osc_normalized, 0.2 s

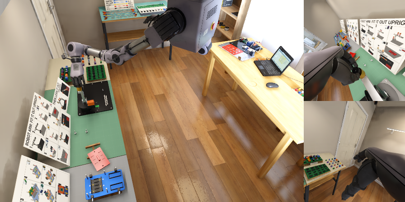R 474 -277 1247, 43 27 -86, 90 -22 38, 96, tips 15 -12 123, 26 105 124, 5 106 125, -16 106 122, -40 102 103. L 551 424 1109, -1 1 -100, 65 -76 -1, 16, tips 14 -32 124, 22 -64 125, 5 -64 125, -12 -59 121, -31 -61 109. Base. Camera -427 1020 1947, 41 -60 -69, -83 -56 0

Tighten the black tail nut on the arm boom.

[0.000, 0.000, 0.000, 0.000, 0.000, 0.000, -1.00, 0.000, 0.000, 0.000, 0.000, 0.000, 0.000, 0.000, 0.000, 0.000, 0.000, 0.000, 0.000, 0.000, 0.000, 0.000, 0.001, -0.001, -0.004, -0.024, 0.006, -0.626, 0.97, -0.002, 0.015, 0.013, 0.000, 0.000, 0.000, 0.000, 0.008, 0.005, -0.003, 0.011, 0.000, 0.001, 0.016, 0.000, 0.000, 0.000, 0.000]
